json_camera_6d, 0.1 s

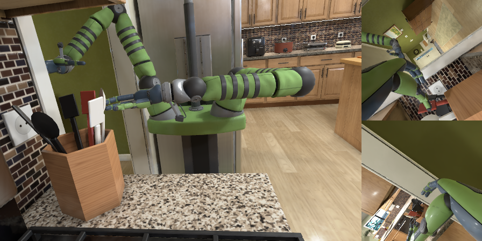R -419 -196 805, 79 18 -58, -60 34 -72, 118, tips 15 -28 141, 23 110 144, 6 110 144. L -196 -40 644, -76 26 -60, 65 15 -75, 51, tips 15 -8 146, 23 -74 144, 6 -74 144. Camera 370, -9 -94 -34
{"right": {"position": [-0.419, -0.196, 0.805], "rotation": [-0.070, -0.922, -0.381, -0.604, 0.344, -0.719], "gripper": 0.118, "thumb": [0.015, -0.028, 0.141], "index": [0.023, 0.110, 0.144], "middle": [0.006, 0.110, 0.144]}, "left": {"position": [-0.196, -0.040, 0.644], "rotation": [0.103, 0.955, 0.277, 0.647, 0.148, -0.748], "gripper": 0.051, "thumb": [0.015, -0.008, 0.146], "index": [0.023, -0.074, 0.144], "middle": [0.006, -0.074, 0.144]}}

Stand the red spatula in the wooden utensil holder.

{"right": {"position": [-0.419, -0.196, 0.805], "rotation": [-0.069, -0.922, -0.381, -0.605, 0.343, -0.719], "gripper": 0.118, "thumb": [0.015, -0.028, 0.141], "index": [0.023, 0.110, 0.144], "middle": [0.006, 0.110, 0.144]}, "left": {"position": [-0.170, -0.076, 0.677], "rotation": [0.189, 0.895, 0.405, 0.649, 0.196, -0.735], "gripper": 0.060, "thumb": [0.015, -0.003, 0.146], "index": [0.023, -0.078, 0.144], "middle": [0.006, -0.079, 0.144]}}
